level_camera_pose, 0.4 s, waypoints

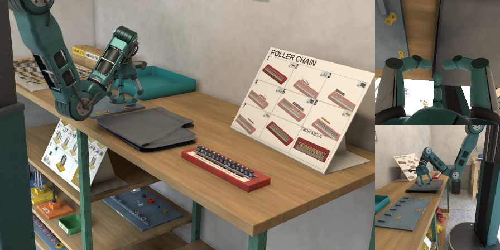R -205 485 1590, 0 100 -1, 25 -1 -97, 25, tips 0 -21 136, 18 10 136, -18 10 136. Base. Camera 551, 1 33 94, 100 -3 0
R449621648500600499525499403025t500500500i500500500m500500500 B500500500

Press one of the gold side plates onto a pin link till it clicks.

R429623664500600500544500410025i500501501m500501501
